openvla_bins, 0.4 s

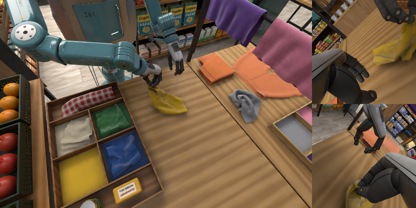R -21 -96 648, -4 54 84, 90 -35 27, 0, tips 11 42 123, 17 53 125, 3 52 124. L 94 -176 733, 2 60 80, -54 -67 52, 30, tips 15 -24 124, 21 -70 125, 4 -69 125. Base. Camera 1379, 4 -53 -85

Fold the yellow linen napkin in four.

111 130 140 130 128 129 0 128 128 128 128 128 128 128 128 128 128 137 120 126 140 145 82 128 128 128 128 128 128 128 128 128 128 128 128
